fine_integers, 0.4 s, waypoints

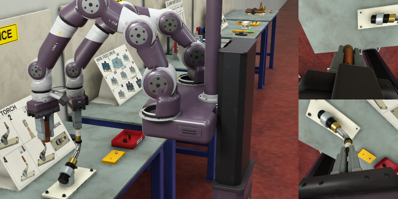R 456 35 1015, 0 0 -100, 71 -70 0, 8. L 424 292 1082, 0 0 -100, -30 -95 0, 25. Base. Camera -404 1474 1668, 34 -88 -32, -93 -36 -1
45636,3503,101534,-28981,-12057,18,829,42411,29181,108240,31044,-4794,42,2482,0,0,0

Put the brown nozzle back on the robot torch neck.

45702,3466,101617,-28968,-12104,43,2329,42424,29139,108278,31022,-4865,-34,0,40,-29,0
